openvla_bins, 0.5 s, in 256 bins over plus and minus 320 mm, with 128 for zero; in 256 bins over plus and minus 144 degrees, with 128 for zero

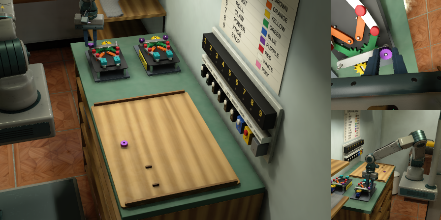R -303 -272 1921, -4 79 61, -100 0 -6, 22. Base. Camera 1038, 3 -80 -60

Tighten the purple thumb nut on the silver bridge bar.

128 128 128 128 128 128 86 128 128 128
